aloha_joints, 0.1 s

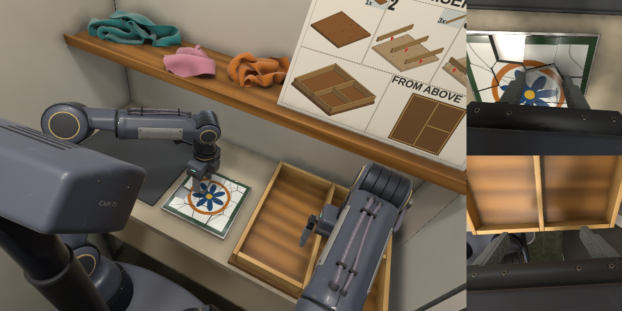R joints 1 -14 -2 86 -21 105 -9, 279 -362 173, 0 0 -100, 0 -100 0, 110. L joints -10 31 39 87 -33 85 140, 416 19 38, 0 0 -100, 100 -8 0, 57. Torso joints 305. Base. Camera -87 -225 717, 68 21 -70, 41 -91 12
[-0.173, 0.549, 0.675, 1.510, -0.576, 1.489, 2.437, 0.52, 0.021, -0.237, -0.038, 1.504, -0.372, 1.835, -0.163, 1.00, 0.305, 0.000, 0.000, 0.000]

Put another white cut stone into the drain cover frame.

[-0.173, 0.554, 0.672, 1.512, -0.579, 1.483, 2.438, 0.48, 0.021, -0.237, -0.038, 1.504, -0.372, 1.835, -0.162, 1.00, 0.305, 0.000, 0.000, 0.000]
